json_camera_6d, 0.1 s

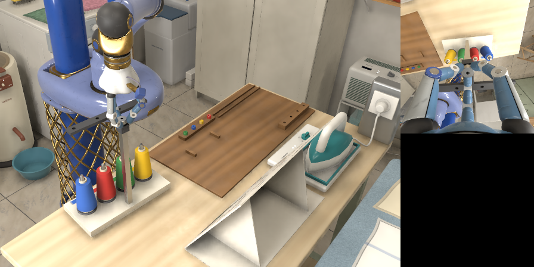R -190 -36 1059, -4 81 59, -99 6 -15, 18, tips 0 -16 146, 16 6 146, -14 10 146. Base. Camera 916, 4 -80 -59
{"arm": {"position": [-0.190, -0.036, 1.059], "rotation": [0.161, 0.587, -0.794, -0.986, 0.064, -0.153], "gripper": 0.018, "thumb": [0.000, -0.016, 0.146], "index": [0.016, 0.006, 0.146], "middle": [-0.014, 0.010, 0.146]}, "base": [0.000, 0.000, 0.000]}

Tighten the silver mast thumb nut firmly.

{"arm": {"position": [-0.191, -0.037, 1.059], "rotation": [0.057, 0.591, -0.805, -0.998, 0.001, -0.070], "gripper": 0.003, "thumb": [0.000, 0.007, 0.133], "index": [-0.017, -0.007, 0.122], "middle": [0.013, -0.008, 0.125]}, "base": [0.000, 0.000, 0.000]}
